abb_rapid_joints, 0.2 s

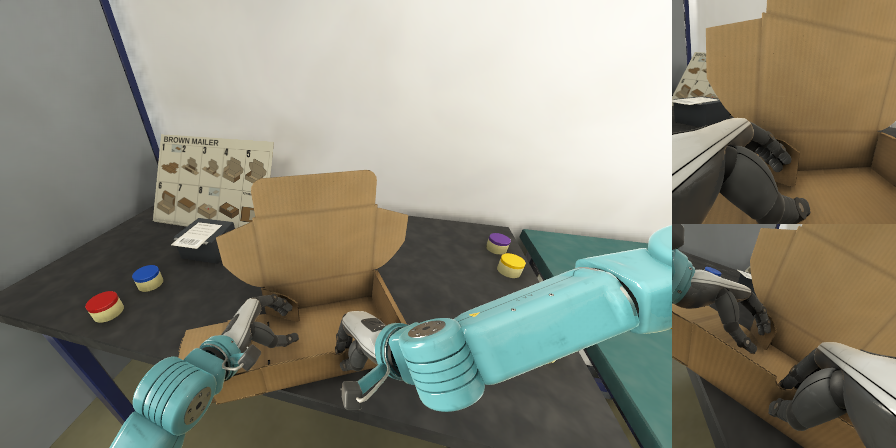R joints 103 37 -112 132 28 -66 111, 459 -53 868, 8 27 -96, 98 14 12, 0, tips 15 41 123, 20 53 125, 5 53 125. L joints 20 11 -23 117 12 -52 59, 550 46 866, 33 -71 -62, -94 -26 -21, 46, tips 15 -16 124, 21 -76 125, 4 -77 125. Torso joints 229. Base. Head -6 31. Camera 190 -10 1306, 85 -9 -52, -11 -99 0
T_ROB_R: MoveAbsJ [102.8,37.1,-112.0,132.0,27.9,-66.0,110.6], vmax, fine, tool0;
T_ROB_R: g_MoveTo 0.0;
T_ROB_R: Set_thumb [15.2,41.3,123.5];
T_ROB_R: Set_index [20.0,52.9,124.9];
T_ROB_R: Set_middle [5.1,52.9,125.3];
T_ROB_L: MoveAbsJ [20.3,11.3,-23.3,117.2,11.5,-51.8,59.0], vmax, fine, tool0;
T_ROB_L: g_MoveTo 45.6;
T_ROB_L: Set_thumb [14.6,-16.1,124.3];
T_ROB_L: Set_index [21.1,-76.2,124.9];
T_ROB_L: Set_middle [3.9,-77.1,125.1];
Set_torso [229.4];
Set_base [0.0,0.0,0.0];
Set_head [-6.1,31.4];

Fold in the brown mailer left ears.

T_ROB_R: MoveAbsJ [102.1,36.9,-112.4,131.5,27.5,-65.7,110.7], vmax, fine, tool0;
T_ROB_R: Set_thumb [16.0,69.3,109.5];
T_ROB_R: Set_index [19.9,34.2,115.2];
T_ROB_R: Set_middle [5.0,43.2,120.5];
T_ROB_L: MoveAbsJ [20.5,10.2,-24.4,116.7,7.8,-52.1,60.6], vmax, fine, tool0;
T_ROB_L: g_MoveTo 46.8;
T_ROB_L: Set_thumb [14.6,-16.2,124.4];
T_ROB_L: Set_index [21.4,-77.7,125.9];
T_ROB_L: Set_middle [3.9,-78.1,125.1];
